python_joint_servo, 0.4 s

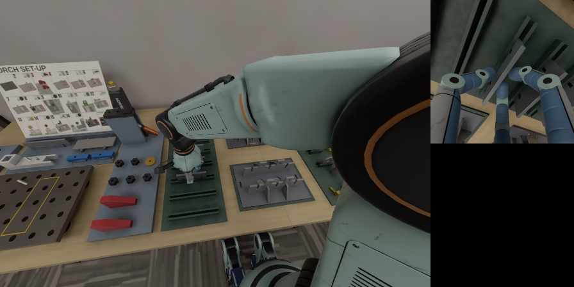R joints -38 7 110 -9 54 43, 329 251 57, 0 0 -100, 100 -1 0, 17, tips 0 -19 146, 16 9 146, -11 7 147. Torso joints 146. Base. Camera 60 199 536, 64 -9 -77, -14 -99 0
arm.servo_j([-0.663, 0.128, 1.920, -0.160, 0.940, 0.756])
arm.gripper.move(0.017)
arm.move_thumb(0.000, -0.019, 0.146)
arm.move_index(0.016, 0.009, 0.146)
arm.move_middle(-0.011, 0.007, 0.147)
torso.move(0.146)
base.move(0.000, 0.000, 0.000)

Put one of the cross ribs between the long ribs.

arm.gripper.move(0.014)
arm.move_thumb(0.000, -0.020, 0.147)
arm.move_index(0.017, 0.009, 0.146)
arm.move_middle(-0.005, 0.003, 0.146)
